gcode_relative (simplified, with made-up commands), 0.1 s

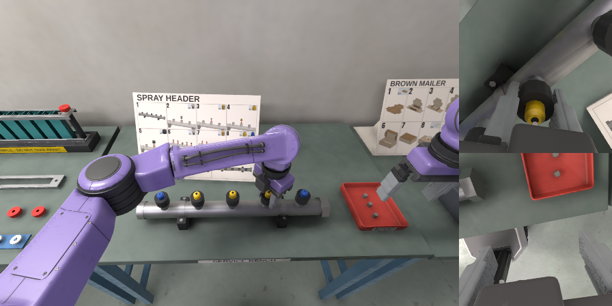R 393 -396 222, 0 0 -100, 0 -100 0, 94. L 457 -109 104, 0 0 -100, 80 60 0, 36. Base. Head 0 46. Camera 131 0 620, 70 0 -72, 0 -100 0

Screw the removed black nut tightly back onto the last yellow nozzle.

T1 G91 G1 X0.0 Y0.0 Z0.0 A0.0 B0.0 C0.0 S93.6
T2 G91 G1 X0.0 Y0.0 Z0.0 A0.0 B0.0 C0.0 S26.6
